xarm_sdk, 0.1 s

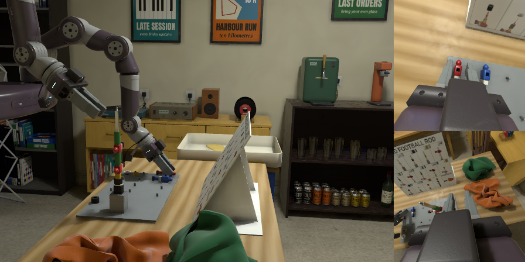R 431 -223 316, 79 -8 -61, -10 -100 0, 26. L 535 214 33, 65 1 -76, 1 -100 0, 33. Base. Camera 797 -1168 466, -12 97 -20, 99 12 2
right.set_servo_cartesian([431.2, -223.2, 316.3, 179.9, -52.4, -5.4])
right.set_gripper_position(235)
left.set_servo_cartesian([535.4, 214.2, 32.6, -180.0, -40.4, 0.4])
left.set_gripper_position(297)
base.move(0.0, 0.0, 0.0)

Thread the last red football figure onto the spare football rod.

right.set_servo_cartesian([431.1, -223.3, 316.3, 179.8, -52.4, -5.4])
left.set_servo_cartesian([535.2, 214.3, 30.1, -179.9, -40.5, 0.4])
base.move(0.1, -0.1, 0.0)
